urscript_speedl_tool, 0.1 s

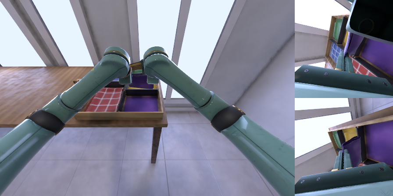R 20 253 463, -3 62 79, -4 79 -62, 3. L -90 252 460, 3 61 79, 4 79 -61, 3. Base. Head 0 42. Camera 448, 0 67 74, 100 0 0

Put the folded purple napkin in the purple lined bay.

speedl(in_tool([0.000, 0.044, 0.056, 0.04, 0.01, 0.00]), a=5) # right
rq_move(255) # right
speedl(in_tool([-0.007, 0.047, 0.058, 0.00, 0.00, 0.00]), a=5) # left
rq_move(254) # left
set_base([0.000, 0.000, 0.00])
set_head([0.00, 0.00])
